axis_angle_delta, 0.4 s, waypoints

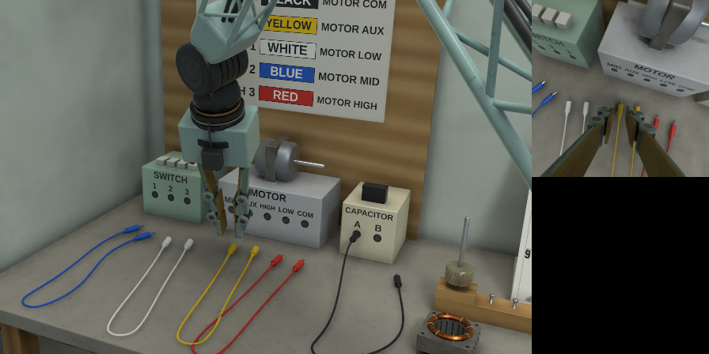R 704 -640 68, 5 -32 -95, -99 -17 0, 24. Camera 235 325 545, 36 -87 -34, -92 -39 3

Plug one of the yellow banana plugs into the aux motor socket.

position: -0.1 -0.1 -4.0; rotation: -0.47 -0.87 0.17 0.2
